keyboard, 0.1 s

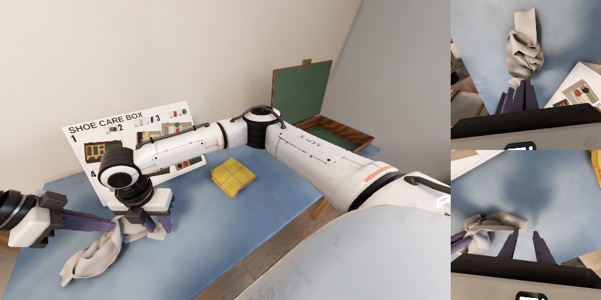R -194 463 195, 0 100 0, 100 0 -2, 39. L -325 425 184, 40 88 24, -74 15 66, 3. Base. Head -32 40. Camera 519, 0 64 77, 100 0 0

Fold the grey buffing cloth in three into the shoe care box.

R> a1 f6 s3 e1 L> x3
